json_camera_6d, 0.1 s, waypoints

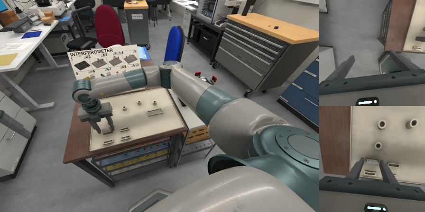R -277 121 645, -1 67 74, 96 -20 19, 57. L -541 128 426, 0 67 74, 87 -37 34, 128. Camera 1340, 0 -67 -74
{"right": {"position": [-0.277, 0.121, 0.645], "rotation": [-0.282, -0.712, 0.643, 0.959, -0.205, 0.194], "gripper": 0.057}, "left": {"position": [-0.541, 0.128, 0.426], "rotation": [-0.499, -0.643, 0.580, 0.866, -0.369, 0.337], "gripper": 0.128}}

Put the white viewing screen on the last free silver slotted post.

{"right": {"position": [-0.277, 0.121, 0.646], "rotation": [-0.282, -0.712, 0.643, 0.959, -0.204, 0.195], "gripper": 0.017}, "left": {"position": [-0.540, 0.128, 0.426], "rotation": [-0.499, -0.646, 0.577, 0.866, -0.366, 0.339], "gripper": 0.128}}
